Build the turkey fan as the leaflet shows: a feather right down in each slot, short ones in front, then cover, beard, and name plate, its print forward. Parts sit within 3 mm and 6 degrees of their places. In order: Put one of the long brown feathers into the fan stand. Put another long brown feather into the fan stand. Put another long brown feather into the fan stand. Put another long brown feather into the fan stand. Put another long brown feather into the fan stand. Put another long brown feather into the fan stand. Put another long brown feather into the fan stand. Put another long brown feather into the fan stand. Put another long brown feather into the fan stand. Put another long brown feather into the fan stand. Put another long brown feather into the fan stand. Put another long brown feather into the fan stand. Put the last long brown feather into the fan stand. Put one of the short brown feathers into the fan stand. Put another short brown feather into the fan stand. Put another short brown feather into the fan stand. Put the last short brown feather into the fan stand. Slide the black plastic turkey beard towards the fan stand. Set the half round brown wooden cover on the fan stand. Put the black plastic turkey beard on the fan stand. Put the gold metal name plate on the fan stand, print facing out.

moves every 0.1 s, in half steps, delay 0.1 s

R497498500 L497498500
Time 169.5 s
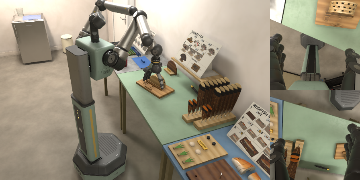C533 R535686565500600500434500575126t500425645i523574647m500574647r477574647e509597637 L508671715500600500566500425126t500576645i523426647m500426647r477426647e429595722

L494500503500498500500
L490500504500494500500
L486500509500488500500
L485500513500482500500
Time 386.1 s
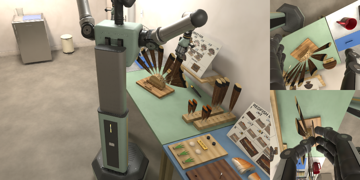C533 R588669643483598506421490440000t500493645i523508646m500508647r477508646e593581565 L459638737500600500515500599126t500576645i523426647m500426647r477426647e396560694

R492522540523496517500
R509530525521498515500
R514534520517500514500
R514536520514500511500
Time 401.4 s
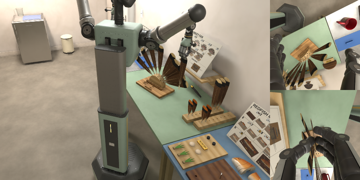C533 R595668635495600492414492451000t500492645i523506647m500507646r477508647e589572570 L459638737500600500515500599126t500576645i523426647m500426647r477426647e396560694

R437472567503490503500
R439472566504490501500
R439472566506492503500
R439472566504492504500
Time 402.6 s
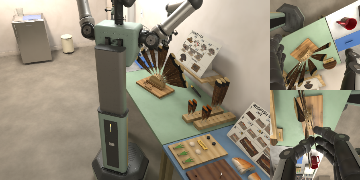C533 R566662681489599500422491438000t500492645i523506647m500507646r477508647e595567611 L459638737500600500515500599126t500576645i523426647m500426647r477426647e395560694

R509524514
R506516508t500507497m500496498
R501508504
hold
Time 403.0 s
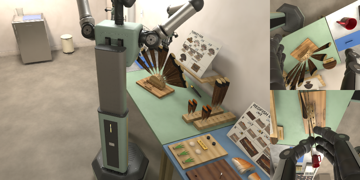C533 R568667685487599502422491438000t500492645i523506647m500507646r477508647e596569613 L459638737500600500515500599126t500576645i523426647m500426647r477426647e395560694

hold
hold
hold
R500500497
hold
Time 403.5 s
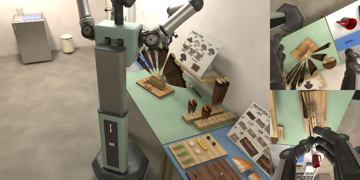C533 R568667685487599502422492438000t500492645i523505647m500507646r477507647e597569613 L459638737500600500515500599126t500576645i523426647m500426647r477426647e395560694

R500502497
R500504497499500501500
R499506496
R500504497
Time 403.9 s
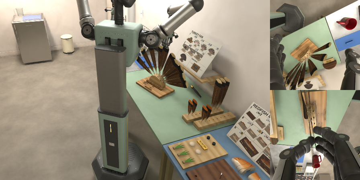C533 R568668685487599502422491438000t500492645i523505647m500507646r477507647e597569614 L459638737500600500515500599126t500576645i523426647m500426647r477426647e395560694

R500502497
hold
hold
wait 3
R500498497
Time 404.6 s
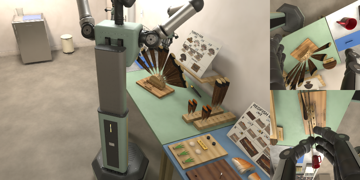C533 R569669685487599501422490438000t500492645i523505647m500507646r477507647e597570614 L459638737500600500515500599126t500576645i523426647m500426647r477426647e395560694

hold
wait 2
R497500497
R494500494
R494502494
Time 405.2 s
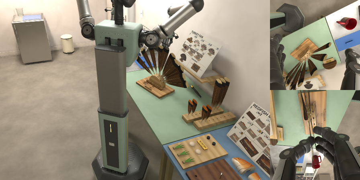C533 R569669685487599501422490438000t500492645i523505647m500507646r477507647e597570614 L459638737500600500515500599126t500576645i523426647m500426647r477426647e395560694

R496506499
R496508499
R496508499
R496508499
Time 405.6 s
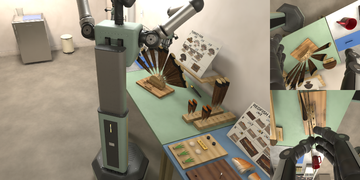C533 R568671685487599501422491438000t500492645i523505647m500507646r477507647e597570614 L459638737500600500515500599126t500576645i523426647m500426647r477426647e395560694

R496506499
R497506500
R499506499
R499508499
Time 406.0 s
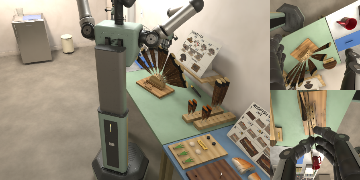C533 R568673685487599501422490438000t500492645i523505647m500507646r477507646e598571615 L459638737500600500515500599126t500576645i523426647m500426647r477426647e395560694

R496508499
R496508499
R496506499
R497506500
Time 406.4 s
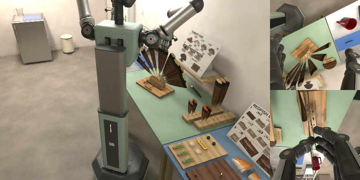C533 R568675685487599501422490438000t500492645i523505647m500507646r477507646e598571617 L459638737500600500515500599126t500576645i523426647m500426647r477426647e395560694

R497506500
R496506499
R497508497
R499508499
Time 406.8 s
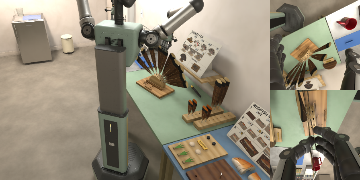C533 R567676686487599501422491438000t500492645i523505647m500507646r477507646e598572618 L459638737500600500515500599126t500576645i523426647m500426647r477426647e395560694

R497508500
R497498497
hold
hold
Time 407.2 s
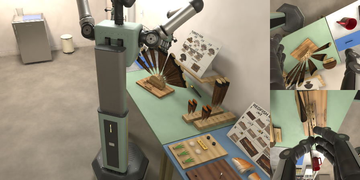C533 R567677685487599501422491438000t500492645i523506647m500507646r477507646e598572618 L459638737500600500515500599126t500576645i523426647m500426647r477426647e395560694

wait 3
Rt500506498i500496498m500498499r500496498
Rt500502499i500498499m500499499r500498499
Rt500499500i500501500m500501500r500501500
hold
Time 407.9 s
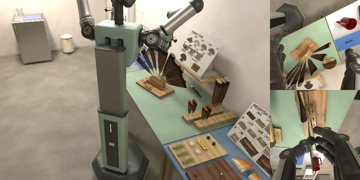C533 R567677685487599501422491438000t500491645i523506647m500508646r477508647e598572618 L459638737500600500515500599126t500576645i523426647m500426647r477426647e395560694

Rt500499500i500501500m500501500r500501500
Rt500499500i500501500m500501500r500501500
Rt500497500i500503500m500503500r500503500
Rt500493500i500507500m500506501r500506500
Rt500491500i500511500m500510501r500509500
Rr500507500
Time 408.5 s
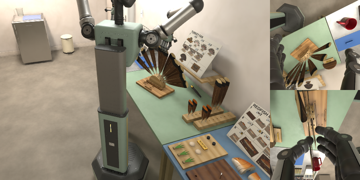C533 R567677686487599501422490438011t500485645i523513647m500514646r477514647e598572618 L459638737500600500515500599126t500576645i523426647m500426647r477426647e395560694

R499498499i500505499m500504500
hold
hold
hold
R500488497
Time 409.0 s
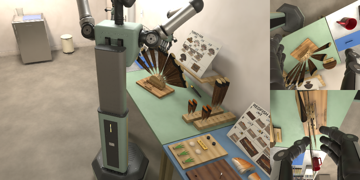C533 R567677686487599501422490438019t500481645i523518646m500518647r477518647e598572618 L459638737500600500515500599126t500576645i523426647m500426647r477426647e395560694

R500478497
R503466497
R507458493
R522464477503502503500
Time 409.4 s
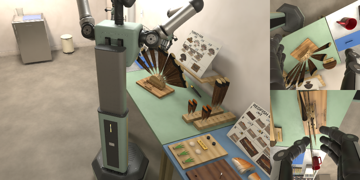C533 R568672685487599502422491438019t500480645i523518646m500518647r477518647e597570614 L459638737500600499515500599126t500576645i523426647m500426647r477426647e395560694

R539476460506504503500
R556490443509506503500
R567500431510508504500
R567506431510506504500
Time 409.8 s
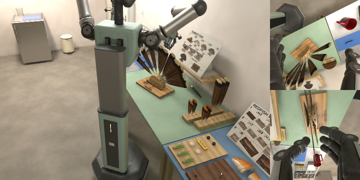C533 R576667678485599506421492439019t500480645i523518646m500518647r477518647e601575601 L458638737500600499515501599126t500576645i523426647m500426647r477426647e395560694

R561508434509506503500t500501500r500499500e516560412
R558508437507506501500e489522420
R557506436507506501500e466496420
R560504433509508503500
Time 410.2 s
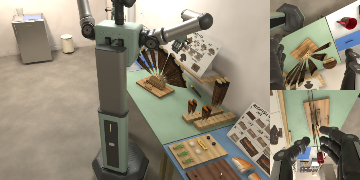C533 R592670663481597515418493443019t500481645i523518646m500518647r477518647e602586575 L459638737500600499515501599126t500576645i523426647m500426647r477426647e395560694

R564506428509508503500
R568508424509508503500i500499500m500499500
R571510424510508504500
R570510428510508504500
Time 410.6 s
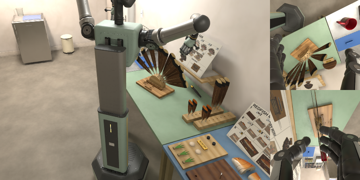C533 R606671648480595523415495447018t500481645i523518646m500517646r477517647e593586560 L459638737500600499515500599126t500576645i523426647m500426647r477426647e395560694

R567512428511508503500
R565512430511508503500t500501500i500499500r500499500
R563512430510506504500
R565512427509508503500m500499500
